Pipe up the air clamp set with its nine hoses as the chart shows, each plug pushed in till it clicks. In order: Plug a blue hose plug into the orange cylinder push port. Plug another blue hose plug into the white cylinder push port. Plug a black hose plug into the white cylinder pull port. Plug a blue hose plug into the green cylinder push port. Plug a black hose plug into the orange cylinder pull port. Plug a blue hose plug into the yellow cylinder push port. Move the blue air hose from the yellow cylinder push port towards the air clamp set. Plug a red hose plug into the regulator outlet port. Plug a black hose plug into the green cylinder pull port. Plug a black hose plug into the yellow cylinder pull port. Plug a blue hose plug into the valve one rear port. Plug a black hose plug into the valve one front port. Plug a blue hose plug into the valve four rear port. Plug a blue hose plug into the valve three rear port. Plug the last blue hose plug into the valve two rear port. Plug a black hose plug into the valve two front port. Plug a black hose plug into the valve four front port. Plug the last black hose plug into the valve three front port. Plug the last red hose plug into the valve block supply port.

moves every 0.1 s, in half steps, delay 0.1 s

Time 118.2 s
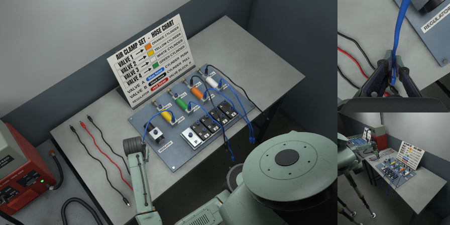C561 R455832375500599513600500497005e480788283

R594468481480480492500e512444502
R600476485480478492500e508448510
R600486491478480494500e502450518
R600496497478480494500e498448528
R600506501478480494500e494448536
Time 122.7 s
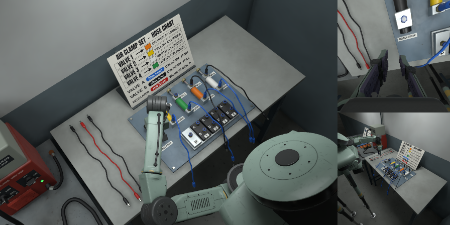C561 R472801389491599494592510538025e479759304

R400470539514496518500e492502522
R398480539514496518500e490504522
R398490539516494518500
R396500539516494516500e472538524
R396512539516496516500e468550526
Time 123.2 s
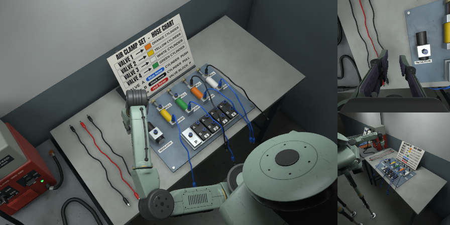C561 R444794401477597507588517545025e476759311

R396522541516496516500
R398528539516494518500
R402532537516496518500
R402538537516496516500e484534518
R400538537518496516500e484534520
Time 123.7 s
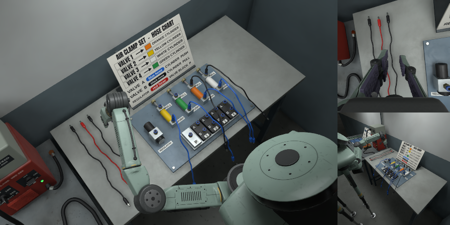C561 R418800411465592520584521551025e469770318

R400538537518496516500e484538524
R404542535516496516500e484542526
R406546537516496516500e484544530
R410552537518496514500e486548528
R418562535516496512500e488554528
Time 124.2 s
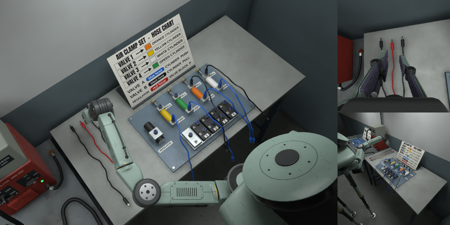C561 R393811422454583531579522557025e465780326

R428574533512498510500e490556530
R446580529508498508500e492552528
R466578520e494544516
R484560512502500504500e498532506
R494532506
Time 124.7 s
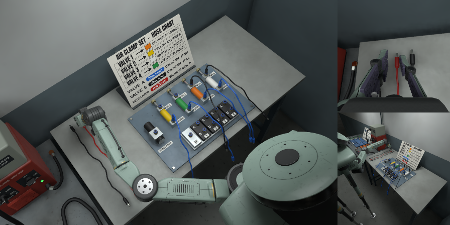C561 R378829429449578537577522560025e463793334

hold
hold
hold
R500516500
R500530500502498502500
